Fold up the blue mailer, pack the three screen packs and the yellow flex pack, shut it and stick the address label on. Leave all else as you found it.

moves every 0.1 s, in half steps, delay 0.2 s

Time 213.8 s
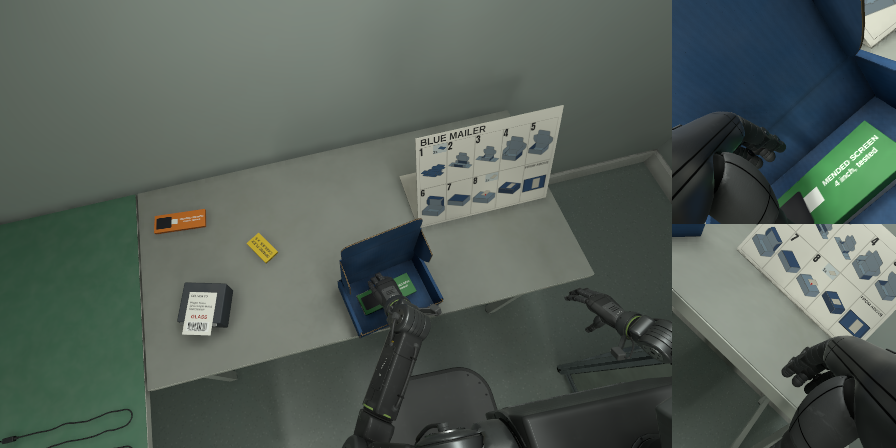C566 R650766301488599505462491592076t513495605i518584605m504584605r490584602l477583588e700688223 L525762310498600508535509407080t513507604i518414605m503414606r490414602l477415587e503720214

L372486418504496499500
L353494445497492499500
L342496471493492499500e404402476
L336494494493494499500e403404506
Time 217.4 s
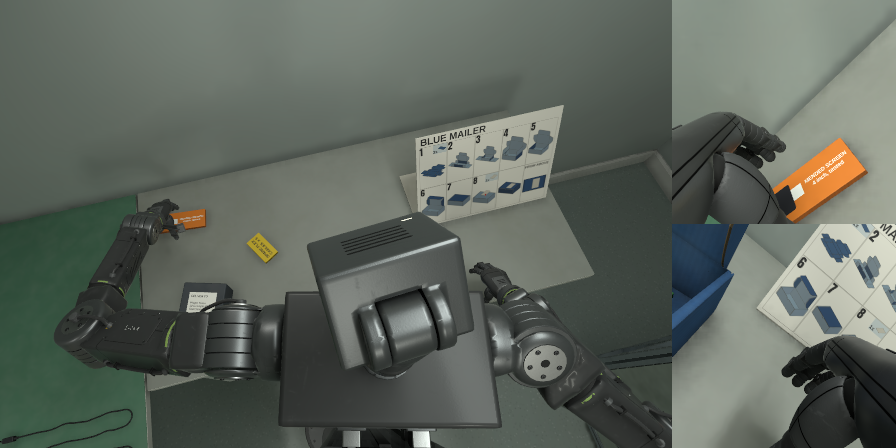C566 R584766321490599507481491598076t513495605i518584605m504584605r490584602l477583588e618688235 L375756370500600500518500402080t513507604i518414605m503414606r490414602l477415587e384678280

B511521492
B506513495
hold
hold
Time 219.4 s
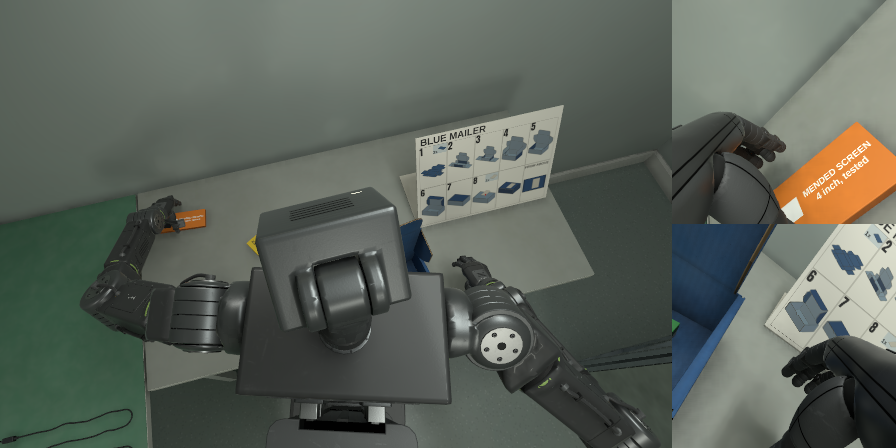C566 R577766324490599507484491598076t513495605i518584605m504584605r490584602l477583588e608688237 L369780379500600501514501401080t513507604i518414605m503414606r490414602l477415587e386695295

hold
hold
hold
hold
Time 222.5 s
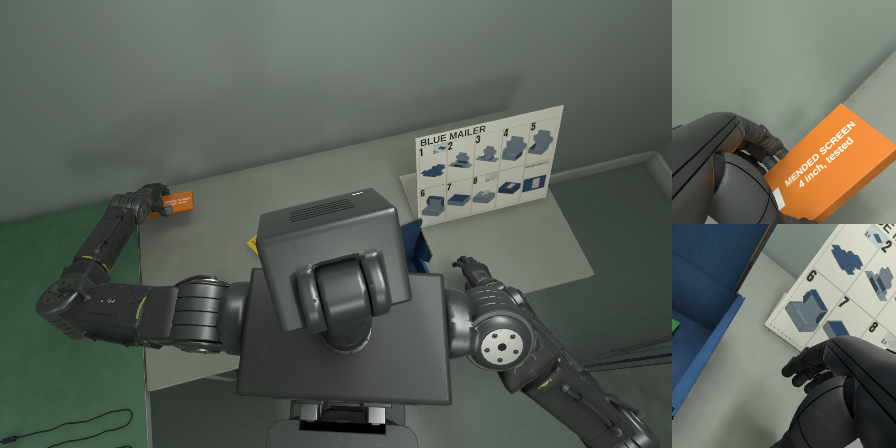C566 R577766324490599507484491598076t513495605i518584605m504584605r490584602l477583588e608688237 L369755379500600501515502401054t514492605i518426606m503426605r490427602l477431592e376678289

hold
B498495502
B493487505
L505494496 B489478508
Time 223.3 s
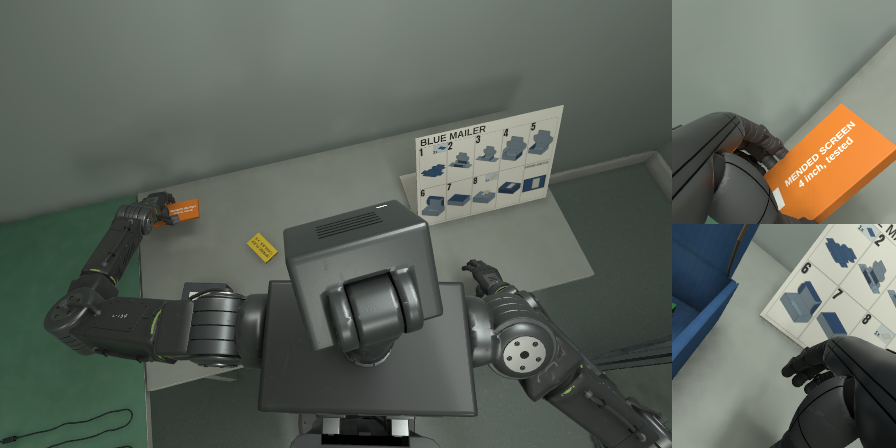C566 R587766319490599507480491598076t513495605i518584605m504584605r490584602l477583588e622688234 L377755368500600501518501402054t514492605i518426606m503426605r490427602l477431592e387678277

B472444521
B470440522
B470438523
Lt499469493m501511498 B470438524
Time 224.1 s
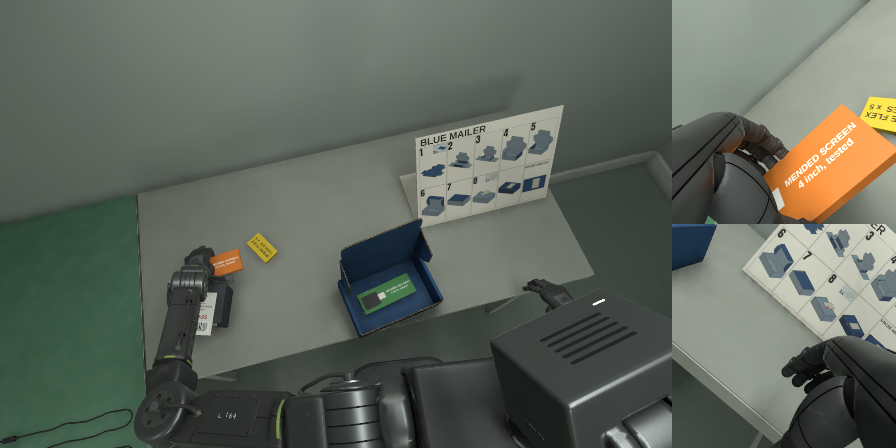C566 R628766306489599506468491594076t513495605i518584605m504584605r490584602l477583588e673688226 L414754326499600502531502405054t513492605i518426606m504426605r490426602l477431592e435678238

B478456516
B482464513
B486473511
B490481508
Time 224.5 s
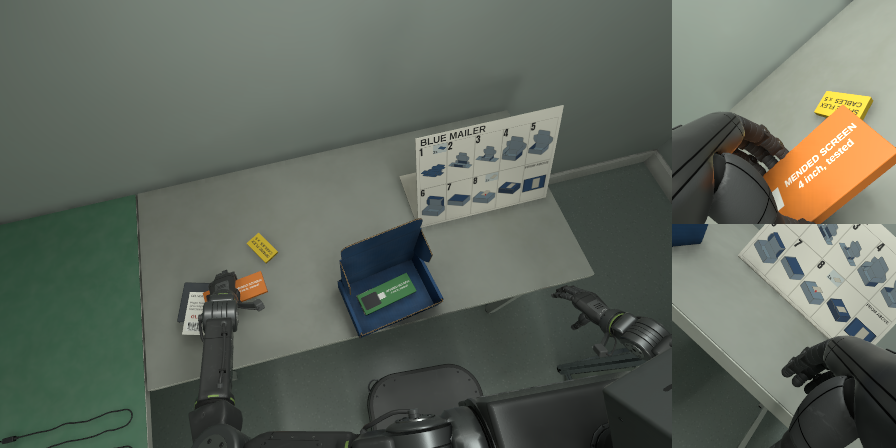C566 R646766301488599505463491592076t513495605i518584605m504584605r490584602l477583588e694688224 L432754310499600502536502407054t512492605i518426606m504426605r490426602l477431592e455678225

B495490504
hold
hold
Lt502469493
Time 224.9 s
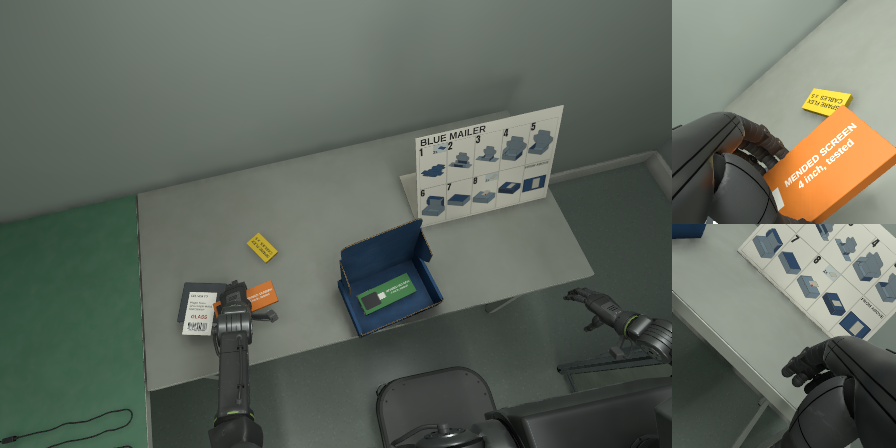C566 R649766301488599505462491592076t513495605i518584605m504584605r490584602l477583588e699688224 L434754307499600502537502407054t512492605i518427606m504426605r490426602l477431592e461678221

hold
hold
hold
hold
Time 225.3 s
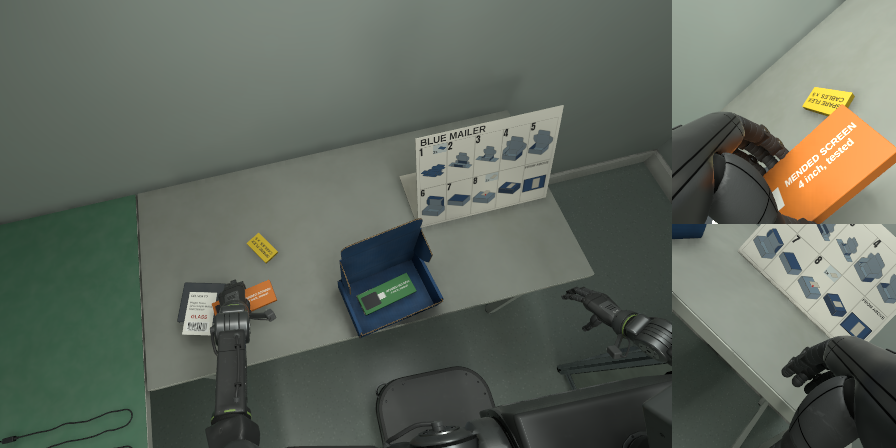C566 R648766301489599505462491592076t513495605i518584605m504584605r490584602l477583588e699688224 L434754308500600501537501407054t513492605i518426606m504426605r490426602l477431592e461678221

hold
L503500492
L519508451501498502500
L542514410503498503500
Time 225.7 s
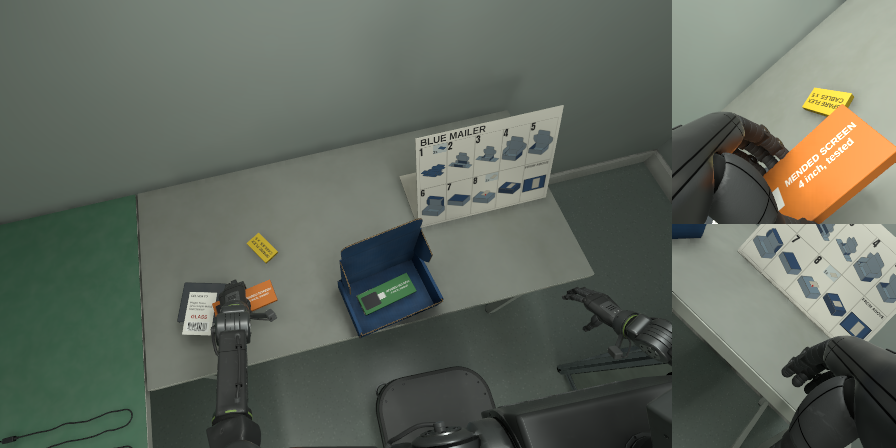C566 R648766301489599505462491592076t513495605i518584605m504584605r490584602l477583588e699688224 L434754308500600501537501407054t513492604i518426606m504426605r490426602l477431592e461678221

L573518391
L598516400504500499500
L625510435504500499500
L641502470
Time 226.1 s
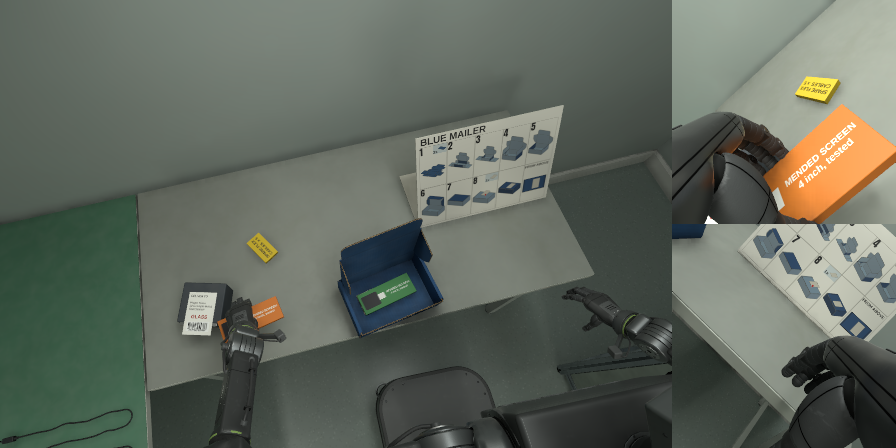C566 R648766301489599505462491592076t513495605i518584605m504584605r490584602l477583588e699688224 L442757293498600503538504408054t513492604i518426606m504426605r490426602l477431592e460670211

L650496494503498501500e545572445
L657496506503498501500e549582461
L662496511504498500500e557592475
L662498513504498500500e563598486
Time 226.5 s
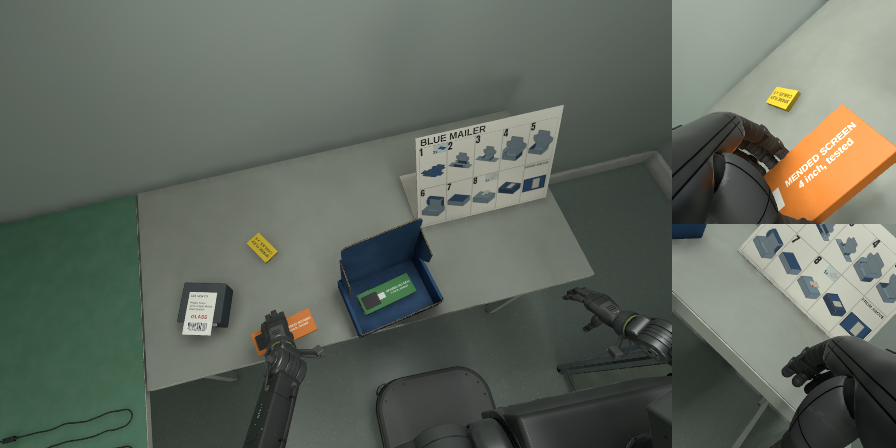C566 R649766301489599505462491592076t513495605i518584605m504584605r490584602l477583588e699688224 L469758290497600504539505408054t513492604i518426606m504426605r490426602l477431592e467680200

L661498520504498500500
L658498529507498501500
L659496538
L657496543507498501500
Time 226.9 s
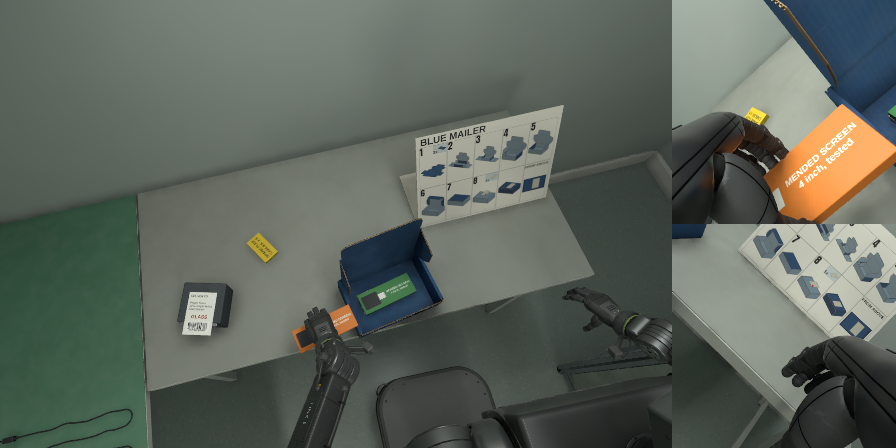C566 R649766301489599505462491592076t513495605i518584605m504584605r490584602l477583588e699688224 L492758292496600507540508409054t513492604i518426606m504426605r490426602l477431592e478697199

L650498552
L638502565e602590573
L613510593497500497500
L584522613491500493500
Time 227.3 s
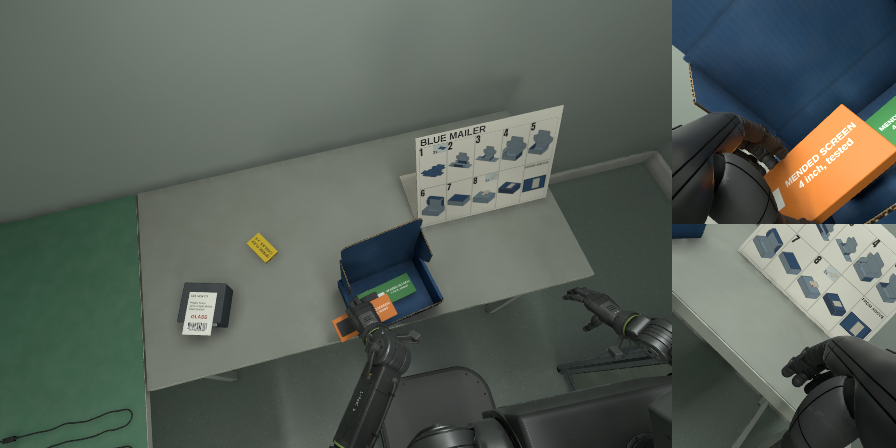C566 R649766301489599505462491592076t513495605i518584605m504584605r490584602l477583588e699688224 L517758300495599509541511410054t513492604i518426606m504426605r490426602l477431592e496715207

L546556604488502492500
L518590577488502492500
L501600540
L495586515497500497500
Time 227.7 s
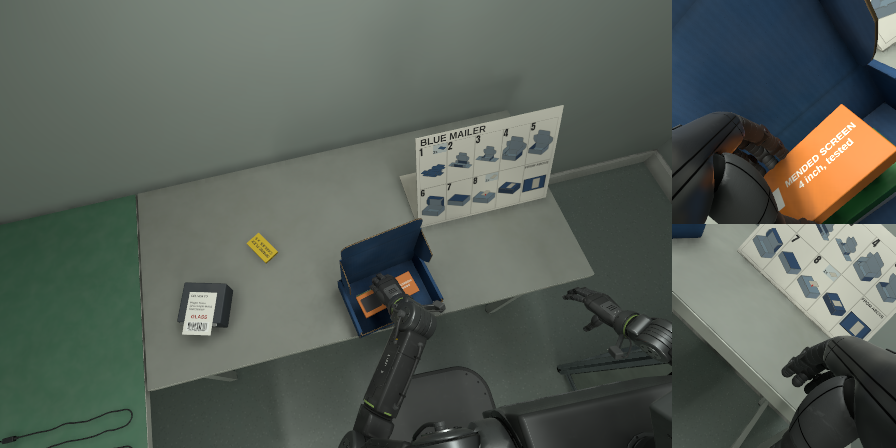C566 R649766301489599505462491592076t513495605i518584605m504584605r490584602l477583588e699688224 L528766317498600503541504409054t513492604i518426606m504426605r490426602l477431592e507723224

L496556500
hold
hold
hold
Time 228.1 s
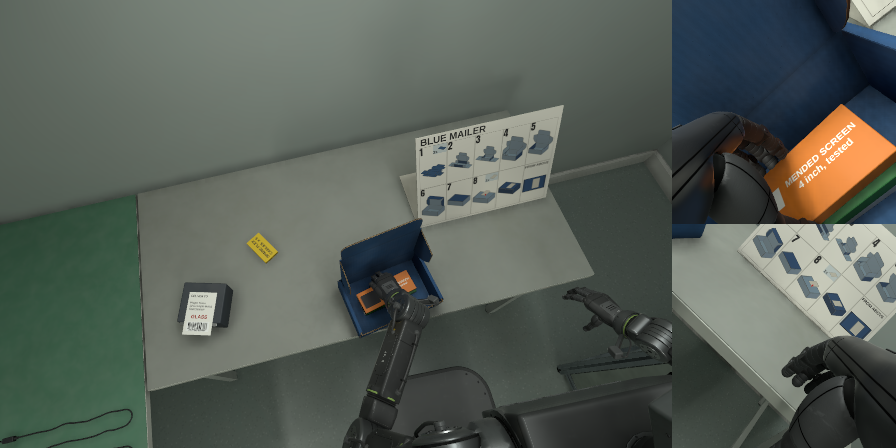C566 R649766301489599505462491592076t513495605i518584605m504584605r490584602l477583588e699688224 L528776319499600502541502409054t513492604i518426606m504426605r490426602l477431592e510724227

hold
Lt501484499i499509500m500505500r500502500
Lt500499500i500500501m500500501r500500501
Lt500501500i500499500m500499500r500499500l500499500
Lt500501500i500499500m500499500r500498500l500498500
Lt500501500i500499500m500498500r500498500
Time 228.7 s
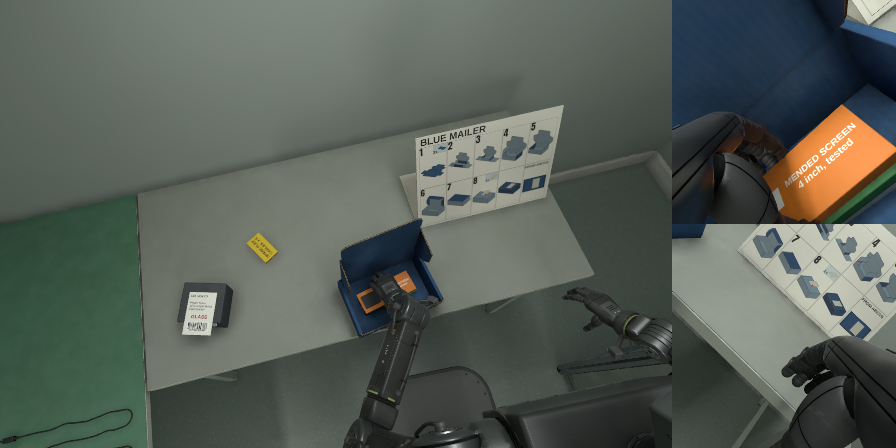C566 R649766301488599505462491592076t513495605i518584605m504584605r490584602l477583588e699688224 L528777319499600502541502409057t513494604i518425606m504425606r490425602l477430592e510724227

Lt500502500i500498500m500498500r500497500l500497500
Lt500511499i500491499m500491499r500492500l500492498
Li500491499m500490499r500491500l500490497
Lt500508500i500494500m500494500r500494500
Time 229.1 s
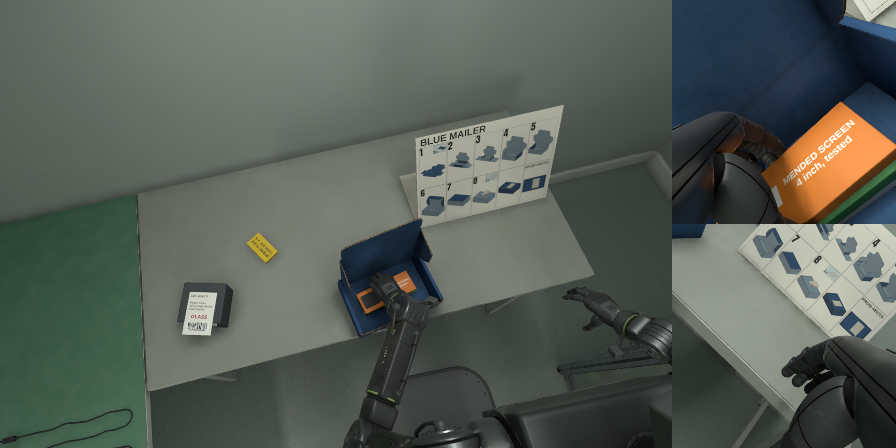C566 R649766301488599505462491592076t513495605i518584605m504584605r490584602l477583588e699688224 L527777319499600502541502409064t513498604i518421606m504421606r490421602l477426591e510724226

Li500498500m500499500r500499500
Li500501500l500498499
Lt500499500i500503500l500498499
Li500500499
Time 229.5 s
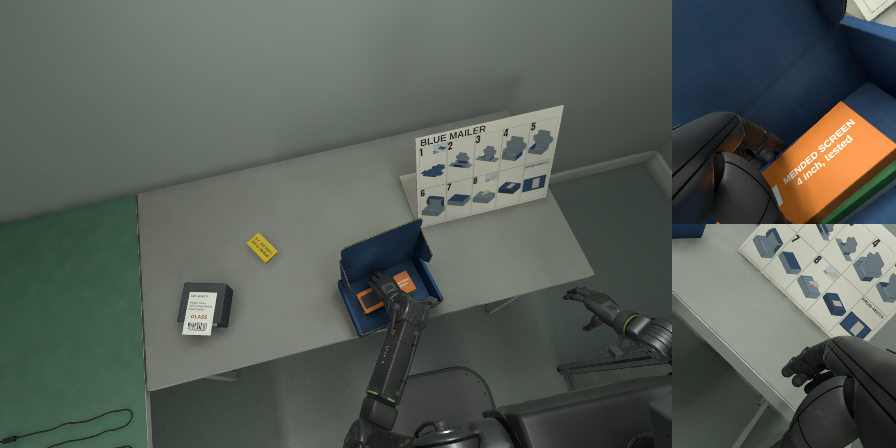C566 R649766301489599505462491592076t513495605i518584605m504584605r490584602l477583588e699688224 L527777319499600502541502409078t513506604i518416606m504416605r490416602l477418589e509724226

Li500498499
Le510504498
L500500500e540510488
L500500500e572516480
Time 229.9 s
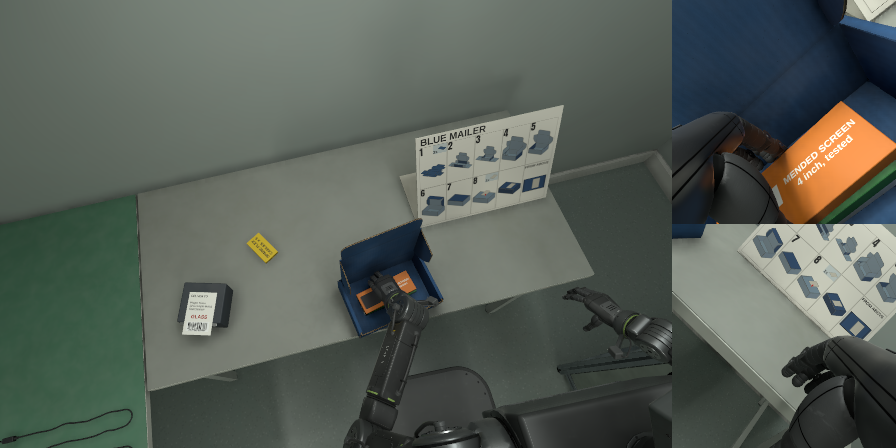C566 R649766301489599505462491592076t513495605i518584605m504584605r490584602l477583588e699688224 L527777319499600502541502409075t513505604i518420607m504416605r490416602l477417588e510724226

Le594518475
L499494496e594514477
L498456490501504502500e536504477
L500412478505508502500e483496473
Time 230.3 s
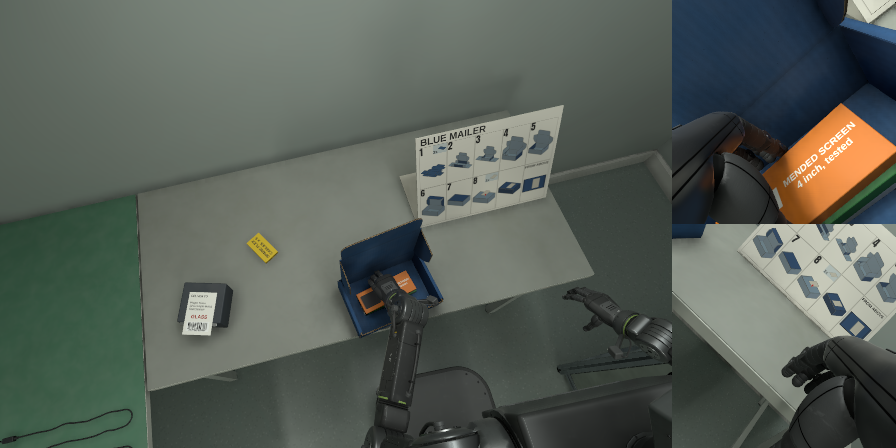C566 R649766301489599505462491592076t513495605i518584605m504584605r490584602l477583588e699688224 L528777319500600502541502409075t513505604i518420607m504416605r490416602l477417588e522727223

L490396448512512504500e459486435
L478410412518514501500e454474391
L449438393518510501500
L422462391513506499500
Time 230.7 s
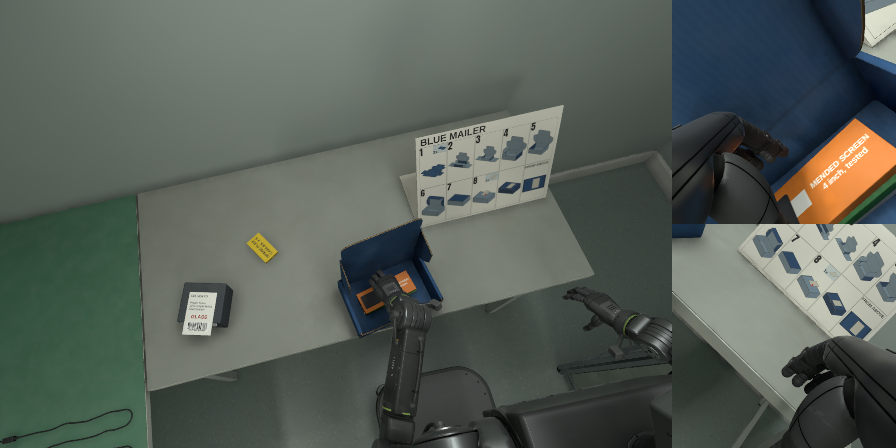C566 R649766301488599505462491592076t513495605i518584605m504584605r490584602l477583588e699688224 L526763313498600507536507407075t513505604i518420607m504416605r490416602l477417588e519725214

L395480409506500500500
L375492429499496498500
L366498450497500499500
L369498468496512500500
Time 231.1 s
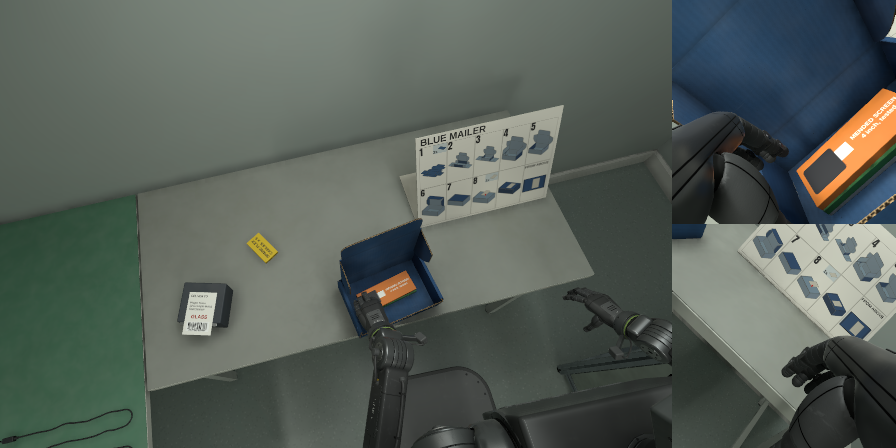C566 R649766301488599505462491592076t513495605i518584605m504584605r490584602l477583588e699688224 L509758296499599512535512407075t513505604i518420607m504416605r490416602l477417588e507716195

L382498485494532502500
L393498497493548503500
L403500506493560503500e329354558
L408498511493564503500e338336586
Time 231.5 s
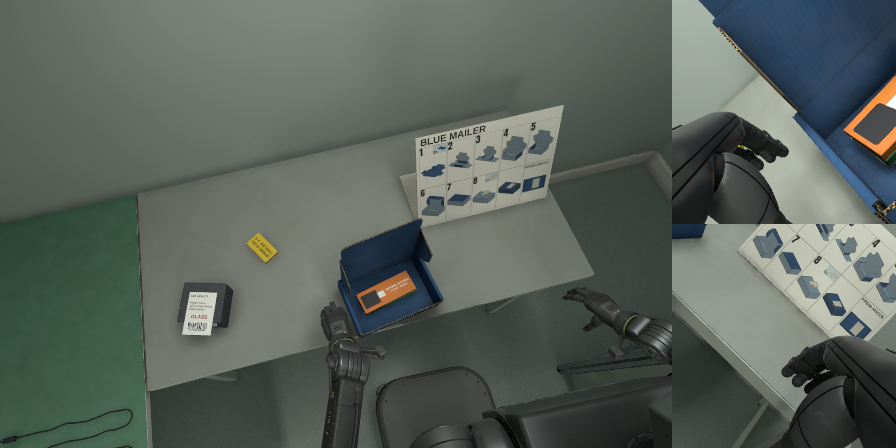C566 R649766301488599505462491592076t513495605i518584605m504584605r490584602l477583588e699688224 L492759293500600510521509403075t513505604i518420607m504416605r490416602l477417588e486702193

L418498511494558502500e367338598
L433496510496548501500e406362598
L442496506496538501500e438392583
L441496502495532504500
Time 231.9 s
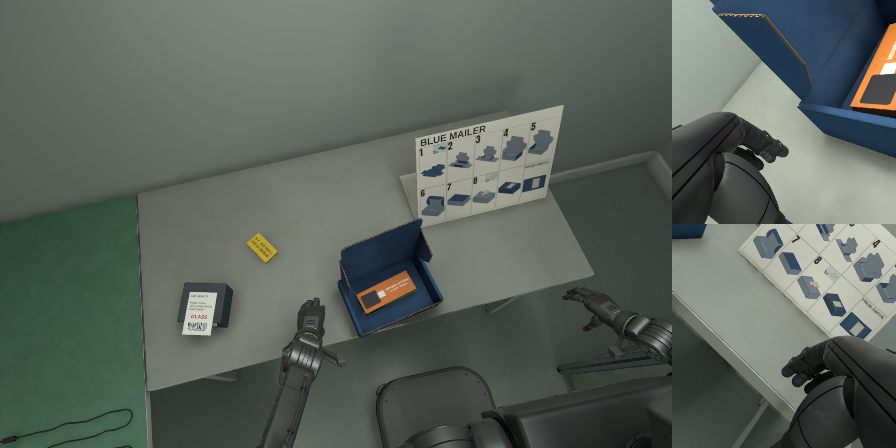C566 R648766301489599505462491592076t513495605i518584605m504584605r490584602l477583588e699688224 L478759295502600506484506401075t513505604i518420607m504416605r490416602l477417588e463677208

L436498502495532504500
L435498504495536504500
L440498507496540501500
L435496511498550501500
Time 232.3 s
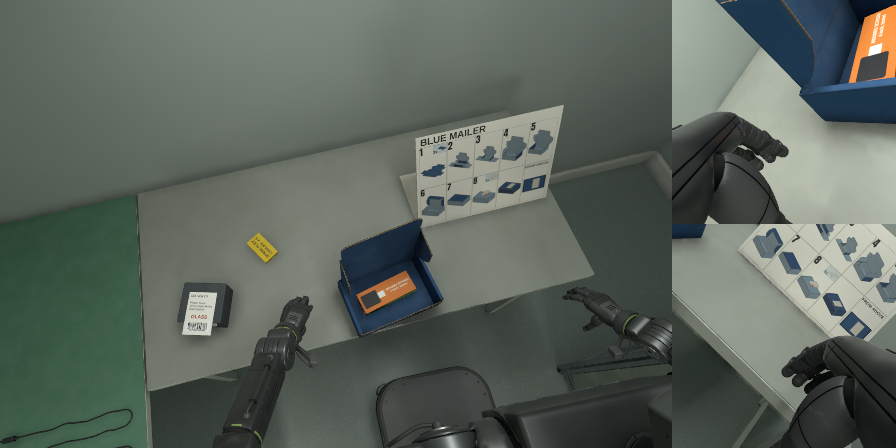C566 R649766301489599505462491592076t513495605i518584605m504584605r490584602l477583588e699688224 L468759295500600502468502405075t513505604i518420607m504416605r490416602l477417588e458668216

L429498511497556499500
L444498510497548499500
L467498504
hold
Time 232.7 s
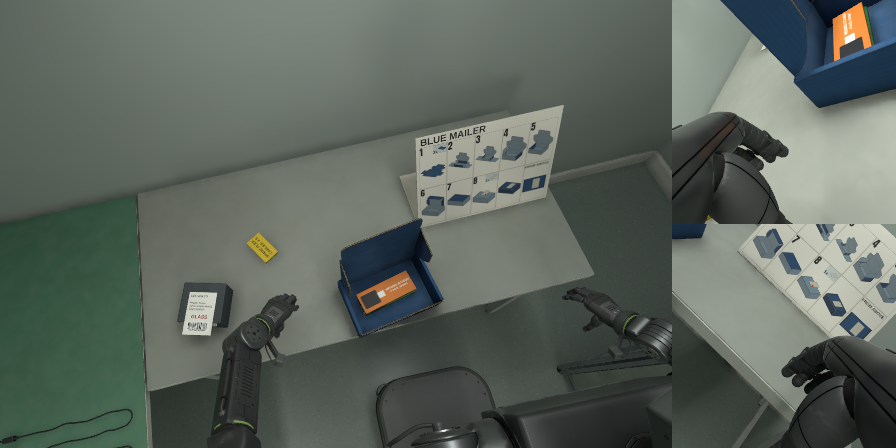C566 R648766301489599505462491592076t513495605i518584605m504584605r490584602l477583588e699688224 L457759297500600501443501418075t513505604i518420607m504416605r490416602l477417588e461678219

hold
hold
hold
B502501499
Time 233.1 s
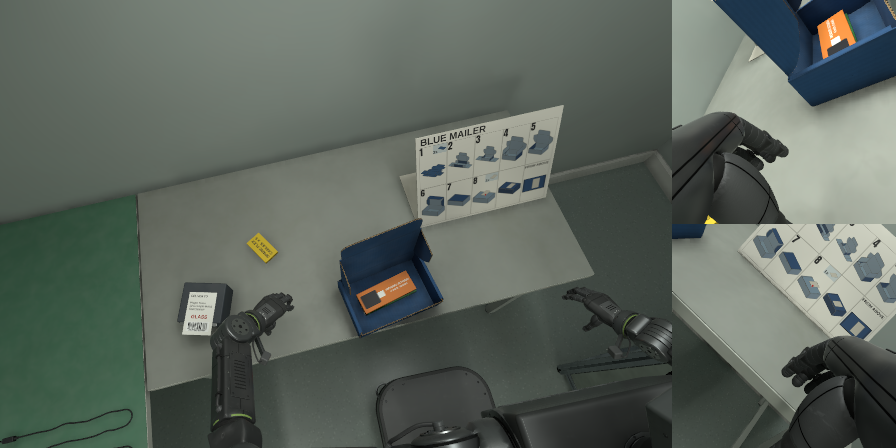C566 R649766301489599505462491592076t513495605i518584605m504584605r490584602l477583588e699688224 L456759297501600500439500421075t513505604i518420607m504416605r490416602l477417588e462680220

B509505496
B521512492
B534518488
B544523484
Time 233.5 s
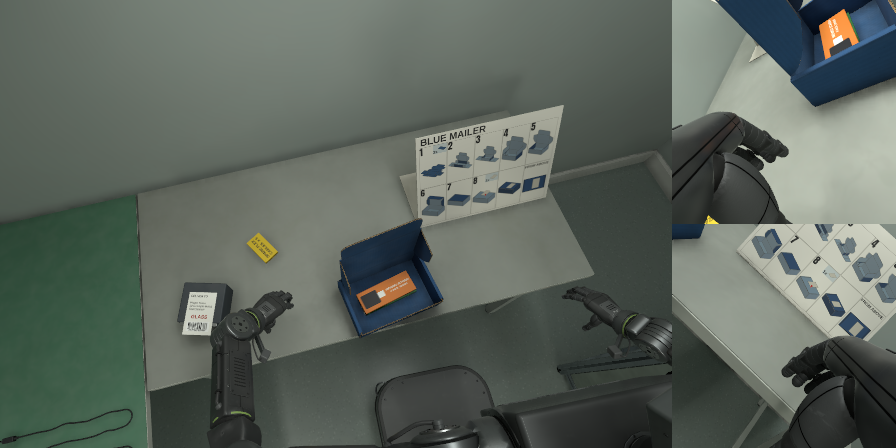C566 R647766303488599506463490592076t513495605i518584605m504584605r490584602l477583588e696688226 L455758301500600501438500422075t513505604i518420607m504416605r490416602l477417588e458680225

B550527482
B554529480
B554528480
B550526481
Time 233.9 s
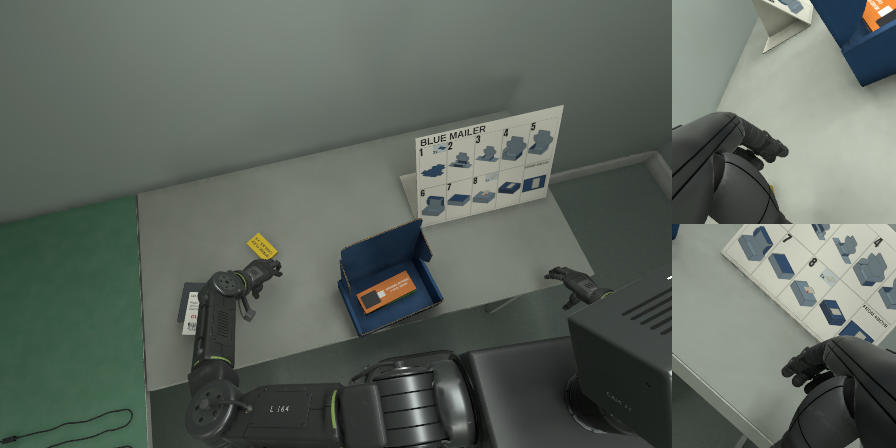C566 R636766320489599506468491594076t513495605i518584605m504584605r490584602l477583588e682688239 L444759328500600500434500425075t513505604i518420607m504416605r490416602l477417588e444680250

B543523484
B535519487
B523513492
B510506496
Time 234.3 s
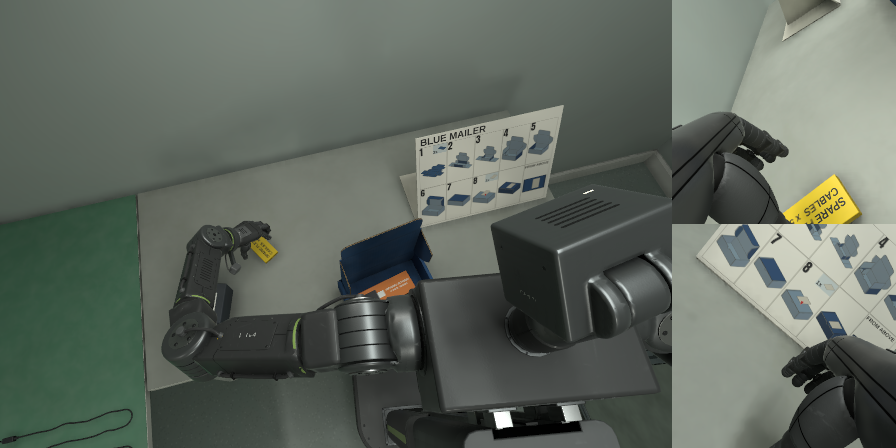C566 R628766334489599506472491596076t513495605i518584605m504584605r490584602l477583588e669688251 L436759352500600500430500428075t513505604i518420607m504416605r490416602l477417588e433679274

hold
hold
hold
hold
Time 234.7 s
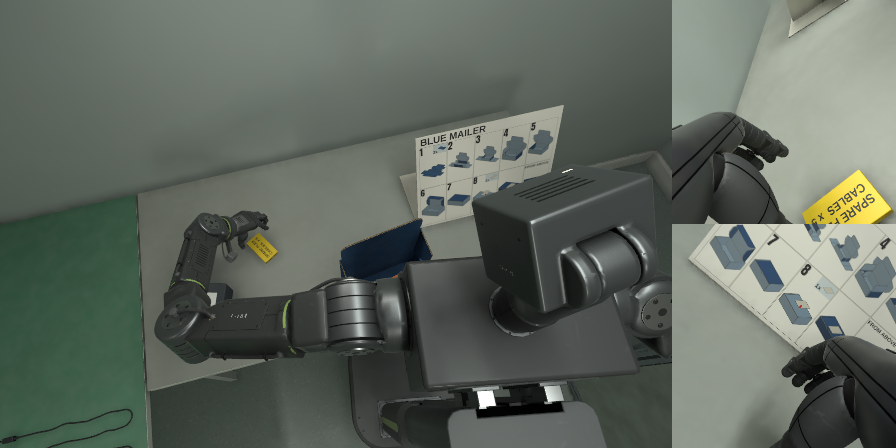C566 R627766335489599506473491596076t513495605i518584605m504584605r490584602l477583588e668687253 L435758354500600500430500429075t513505604i518420607m504416605r490416602l477417588e431679277

L498504505500500500500
hold
hold
hold
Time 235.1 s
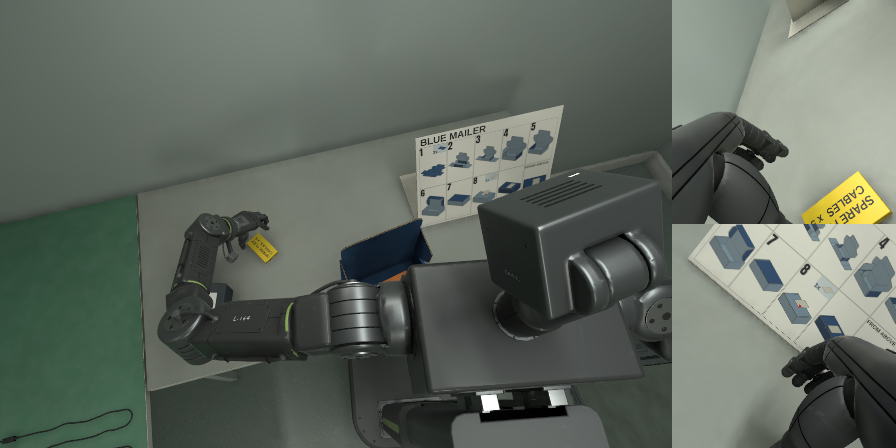C566 R627766336489599506473491596076t513495605i518584605m504584605r490584602l477583588e668688253 L435759355500600500430500429075t513505604i518420607m504416605r490416602l477417588e431680278

hold
L502498499
hold
hold
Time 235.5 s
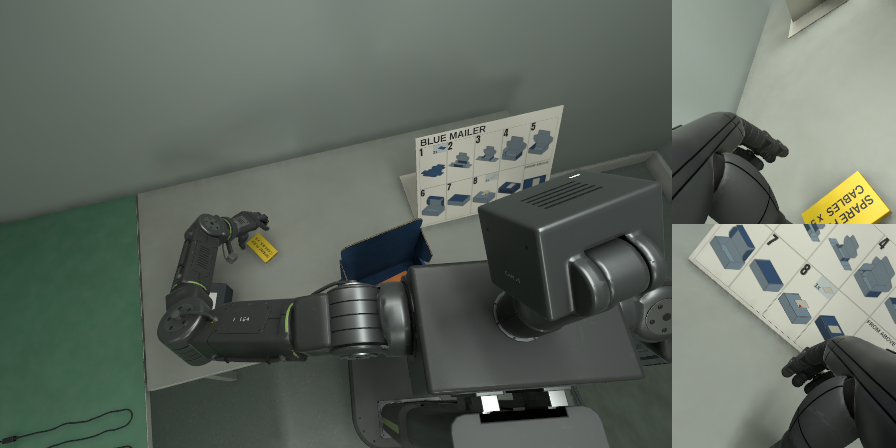C566 R627766336489599506473491596076t513495605i518584605m504584605r490584602l477583588e668688253 L435759355500600500430500429075t513505604i518420607m504416605r490416602l477417588e431680277

L502532499t500497500i500495498m500502500r500501500l499498499
L501566497502502499500i500498498m500504500r500503500l499500500
L503592497i500498498
L502598499502502499500l500500501
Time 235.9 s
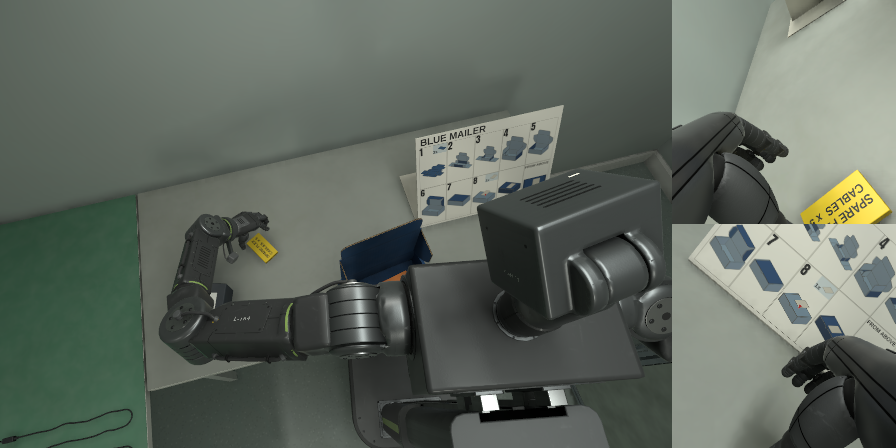C566 R627766336489599506473491596076t513495605i518584605m504584605r490584602l477583588e668688253 L435763355500600500429500429072t513503604i518419607m504417605r490417602l477415587e433683278

L504586499502502499500i500497498
L504570499i500496498l500501500
L504556499i500498498l500503501
L504546499
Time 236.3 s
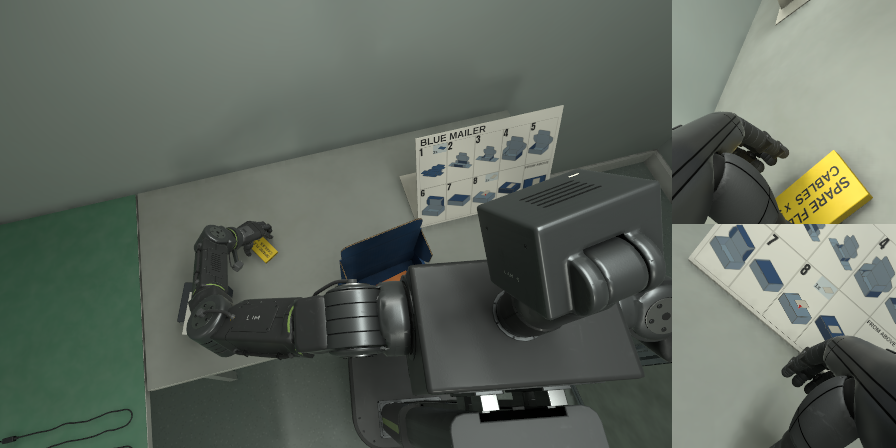C566 R627766336489599506473491596076t513495605i518584605m504584605r490584602l477583588e668688253 L435779355502600501429502430069t513502604i517421607m504420605r490419602l477418589e440695283

L502532499
Li500499499
hold
hold
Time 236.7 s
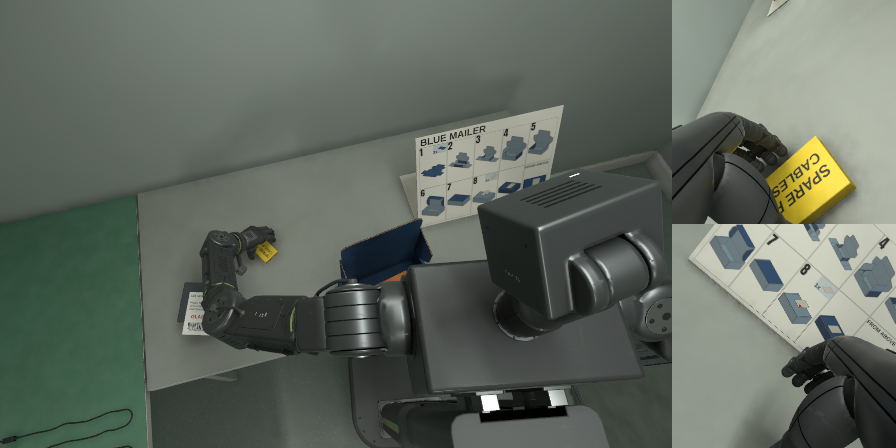C566 R627766336489599506473491596076t513495605i518584605m504584605r490584602l477583588e668688253 L436784355502600501429502430070t513502604i517419605m504420605r490419602l477422590e444699286

L501500497
Lt499500500
hold
Lt499500501
Lt500493500i500506500m500505500r500504500l500506501
Lt500494500
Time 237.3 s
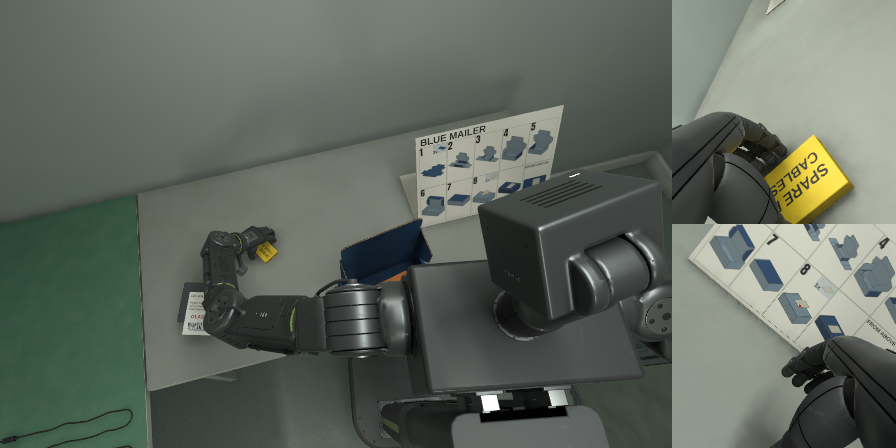C566 R627766336489599506473491596076t513495605i518584605m504584605r490584602l477583588e668688253 L436784355501600501429502430070t513502605i517419605m504420605r490419602l477422590e444699286

Lt500496500m500505500r500504500
Lt500494500i500505500m500505500r500504500l499501499
Lt500494500i500506500m500505500r500504500l499500499
Lm500505500r500504500l499499499
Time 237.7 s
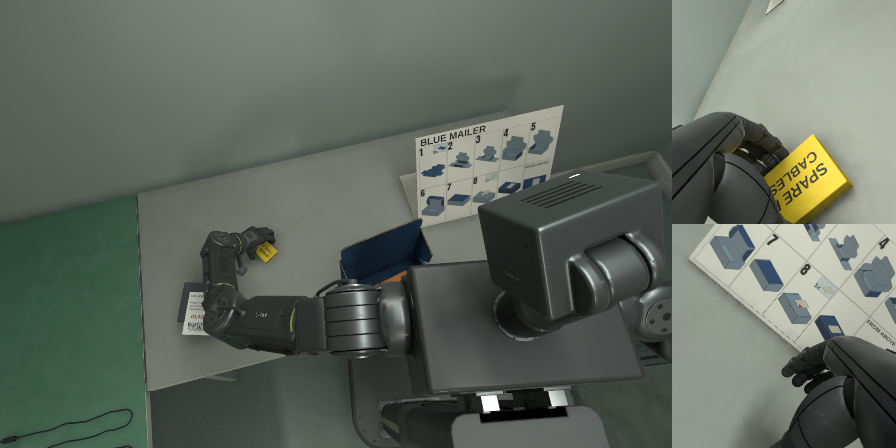C566 R627766336489599506473491596076t513495605i518584605m504584605r490584602l477583588e668688253 L436784355501600501429501430060t513499604i517427605m504426605r490424602l478431593e444699286

Lt500494500i500505500m500505500r500505500l499498498
Lt500493500i500505500m500505500r500505500
Li500505500m500505500r500505500l499496499
Lt500493500i500505500m500505500r500505500l499494499
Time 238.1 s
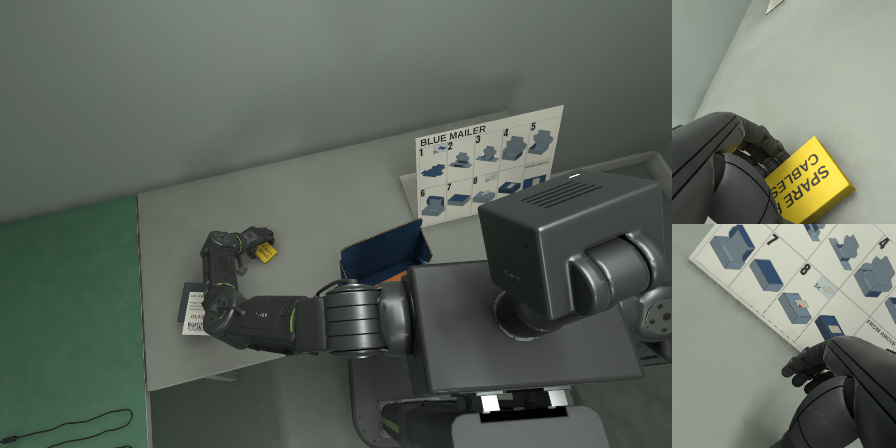C566 R627766336489599506473491596076t513495605i518584605m504584605r490584602l477583588e668688253 L436784355501600501429501430052t513496604i517432605m504431605r490429602l477431592e444699286

Lt500493500i500505500m500505500r500505500
L500500500t500498500i500499500m500505500r500505500
L500498500t500493501i500502500m500501500r500506500l501500500
Lt501481499i500508499m500503499r500502499l500502500
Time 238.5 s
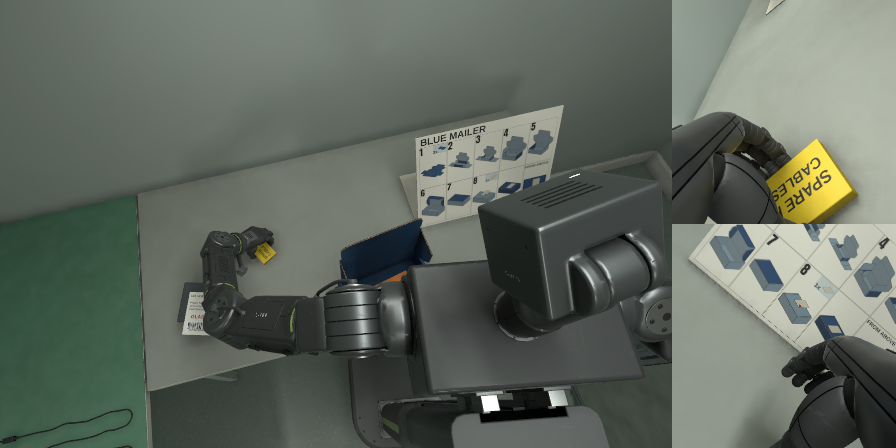C566 R627766336489599506473491596076t513495605i518584605m504584605r490584602l477583588e668688253 L436784355501600501429502430048t512495604i517435605m504435605r490435602l476425592e444699286

Lt502469495i500514497m500506498r500504499
L500498500t502466493i500515497m500508498r500504499
Li500516497m500509498l500502500
Li500517496
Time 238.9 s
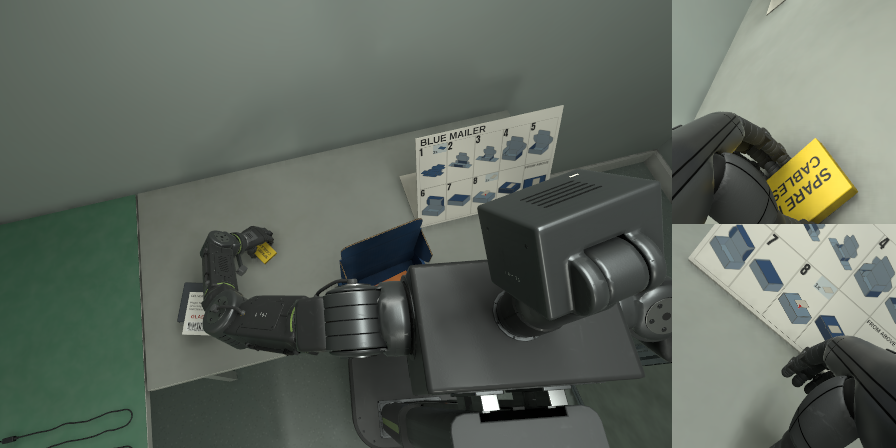C566 R627766336489599506473491596076t513495605i518584605m504584605r490584602l477583588e668688253 L435784355501600501429502430044t513492605i518436605m504435605r489435602l477427592e443699286

Lt501469493l500502500
Ll500502500
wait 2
L499476498t500469493i499517496l500502500
L500452500
L500422500e457446468
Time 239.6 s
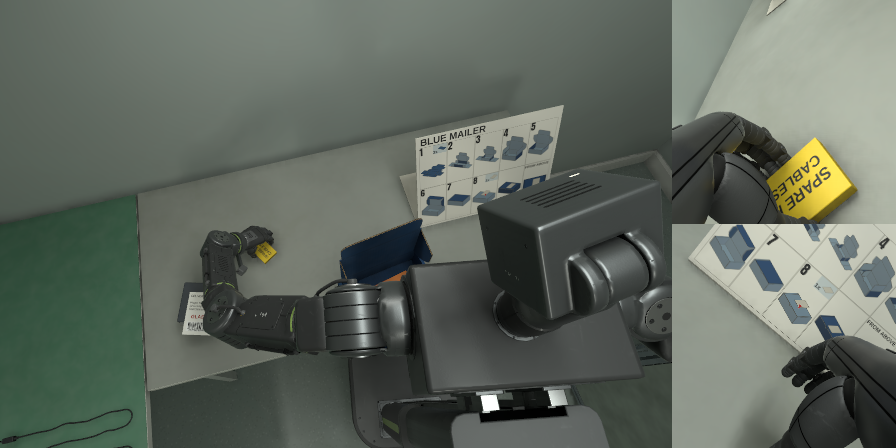C566 R627766336489599506473491596076t513495605i518584605m504584605r490584602l477583588e668688253 L435783355501600501429502430044t513492605i518436605m503435605r489435602l477431592e443698286

L500404500l500502500e450430466
L502388499
L504384499
L504412500l500502500
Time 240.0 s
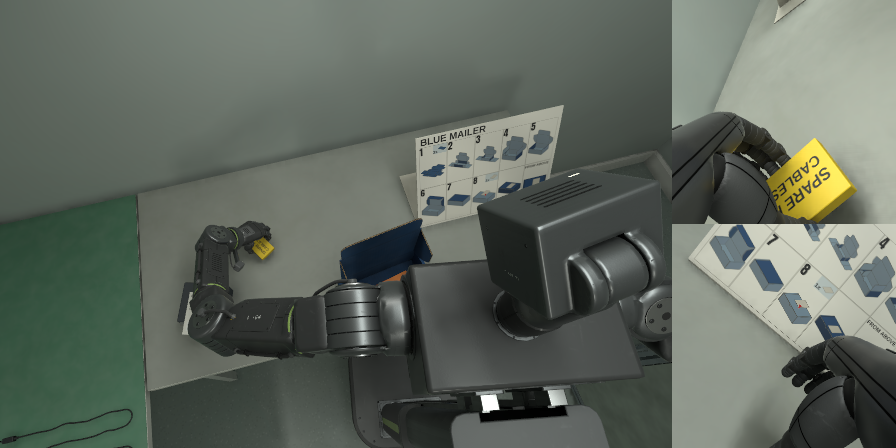C566 R627766336489599506473491596076t513495605i518584605m504584605r490584602l477583588e668688253 L435769355501600501429501430044t513492605i517436605m503435605r489435602l477433592e436688280

L504448500
hold
Ll500502500
hold
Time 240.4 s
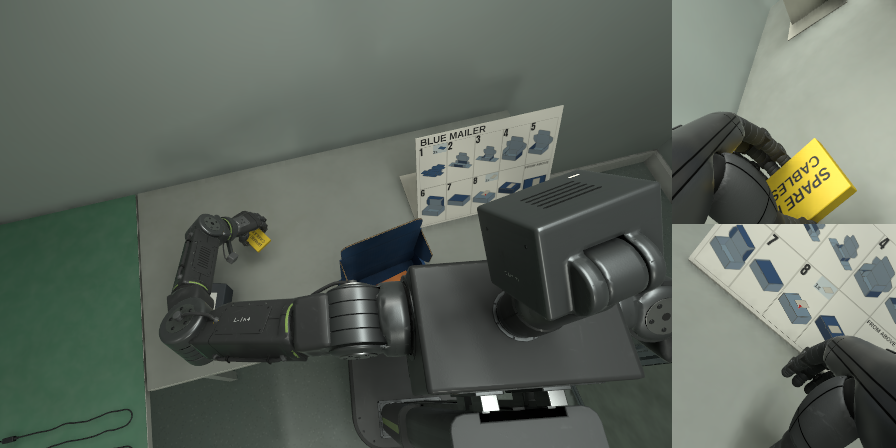C566 R627766336489599506473491596076t513495605i518584605m504584605r490584602l477583588e668688253 L436758355501600501429501430044t513492605i517436605m503435605r489435602l477435592e431680277

hold
Lt500469493r501505499l500502500 B497500501
B489501503
B477502506
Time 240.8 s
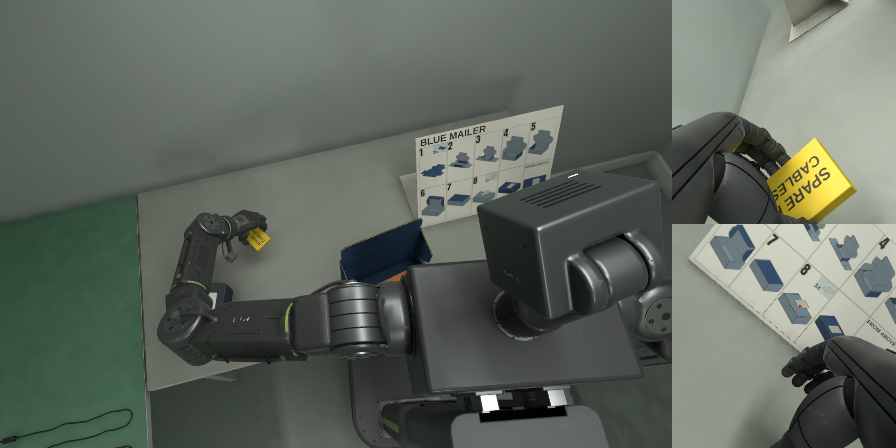C566 R627766336489599506473491596076t513495605i518584605m504584605r490584602l477583588e668688253 L435758355501600501429502430044t513492605i517436605m503435605r489435602l477437592e431680277

B465502509
Lr500504499l500502500 B455503513
B446504515
B440504516
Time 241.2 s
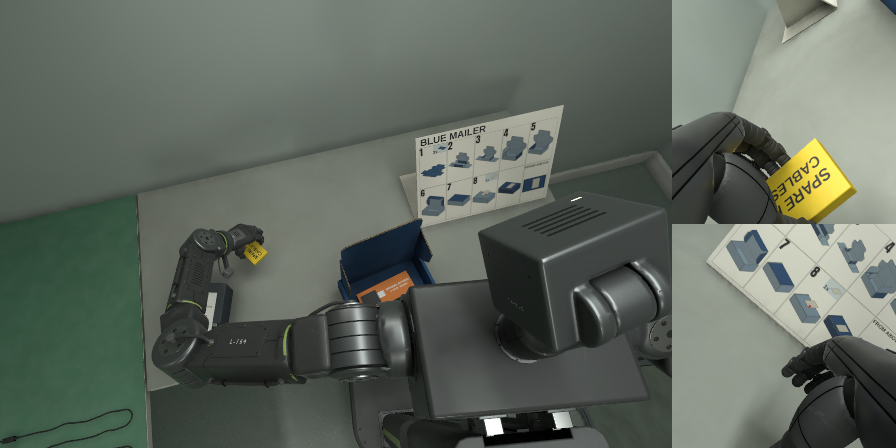C566 R624766321489599506470491595076t513495605i518584605m504584605r490584602l477583588e668688241 L433758335501600501431502428044t512492605i517436605m503435605r490435602l477439592e431679259

B436503517
B436504518
B437504518
B441504517
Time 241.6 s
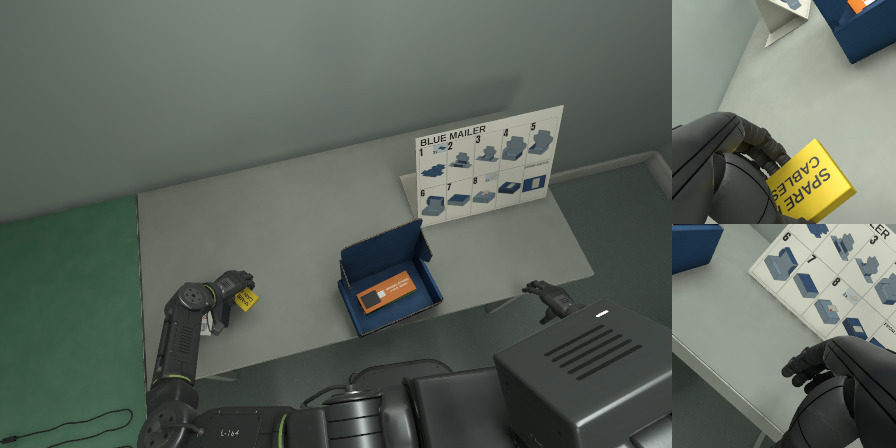C566 R622766300489599506466491593076t513495605i518584605m504584605r490584602l477583588e669688221 L430758305501600501434502425044t512492605i517436605m503435605r489435602l477440592e432680227

B447503515
B455503512
B465502509
B477502506
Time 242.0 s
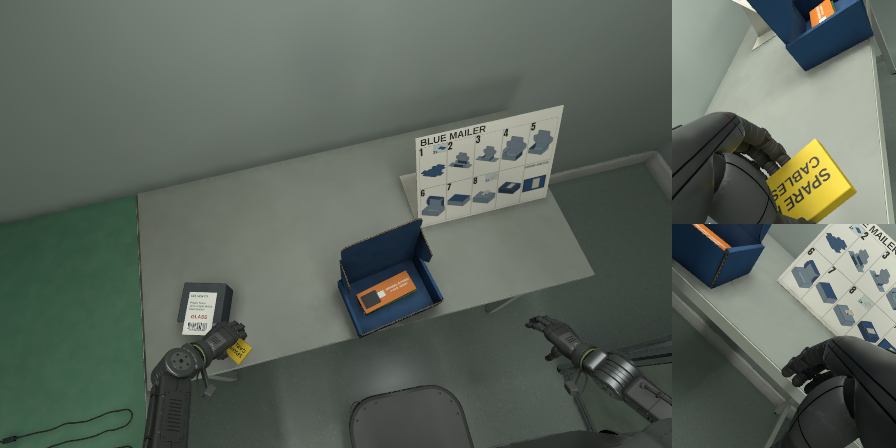C566 R620766279489599505461491592076t513495605i518584605m504584605r490584602l477583588e671688203 L428757275501600502438502422044t512492605i517436605m503435605r489435602l477440592e434680198

L500502506 B489501503
hold
hold
hold
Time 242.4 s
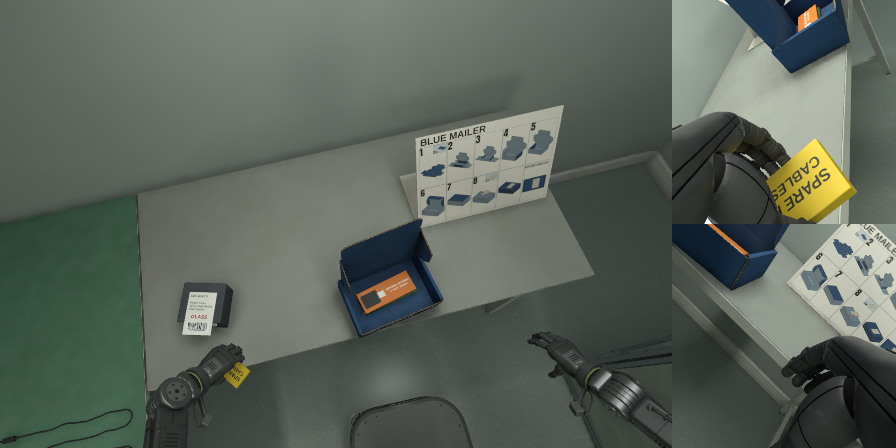C566 R620766274489599505460491591076t513495605i518584605m504584605r490584602l477583588e672688198 L428758268501600502439502421044t512492605i517436605m503435605r489435602l477440592e435680190

hold
hold
hold
hold
